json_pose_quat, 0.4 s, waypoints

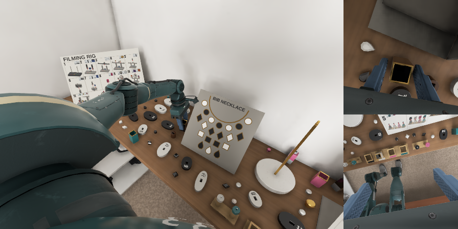R 373 -242 413, 0 0 -100, 0 -100 0, 110. L 564 401 40, 6 -24 -97, -97 -25 1, 45. Base. Head 42 42. Camera 91 56 626, 55 50 -67, 67 -74 0
{"right": {"position": [0.373, -0.242, 0.413], "rotation": [0.000, -1.000, 0.000, 0.000], "gripper": 0.110}, "left": {"position": [0.564, 0.401, 0.040], "rotation": [0.078, 0.785, -0.608, 0.096], "gripper": 0.045}, "base": [0.000, 0.000, 0.000], "head": [0.733, 0.733]}

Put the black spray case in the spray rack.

{"left": {"position": [0.564, 0.400, 0.038], "rotation": [0.077, 0.785, -0.608, 0.095], "gripper": 0.005}, "head": [0.732, 0.733]}
